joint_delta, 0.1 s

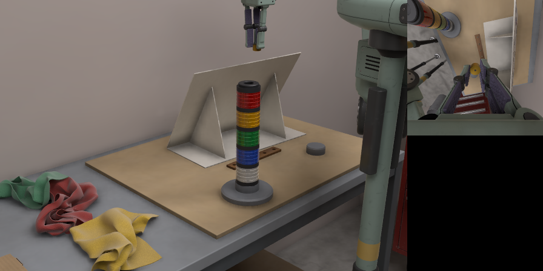R joints 46 124 -55 101 -47 111 -14, 559 119 365, 0 -1 -100, 100 -3 0, 20. Torso joints 582. Base. Camera -564 902 613, 82 -45 -35, -49 -87 -2

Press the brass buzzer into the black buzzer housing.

R446498527530524496597491 T501
